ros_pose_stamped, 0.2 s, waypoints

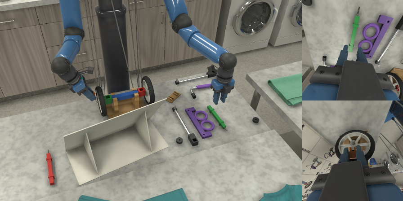R 423 -197 136, -1 47 -88, -100 -7 -2, 23. L 591 379 117, -1 0 -100, 10 -99 0, 28. Base. Camera 1489 -206 1062, -71 20 -68, 27 96 0
right_pose: {position: {x: 0.4228, y: -0.1968, z: 0.1358}, orientation: {x: -0.710, y: 0.661, z: 0.171, w: 0.173}}
right_gripper: {position: 0.0230}
left_pose: {position: {x: 0.5914, y: 0.3787, z: 0.1173}, orientation: {x: -0.999, y: -0.051, z: 0.003, w: 0.001}}
left_gripper: {position: 0.0284}
base: {forward: 0.0000, left: 0.0000, turn_left: 0.000}

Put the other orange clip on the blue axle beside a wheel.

right_pose: {position: {x: 0.4200, y: -0.1928, z: 0.1255}, orientation: {x: -0.710, y: 0.661, z: 0.172, w: 0.172}}
right_gripper: {position: 0.0172}
left_pose: {position: {x: 0.5915, y: 0.3781, z: 0.1173}, orientation: {x: -0.999, y: -0.051, z: 0.003, w: 0.001}}
left_gripper: {position: 0.0294}
base: {forward: 0.0001, left: 0.0004, turn_left: 0.000}
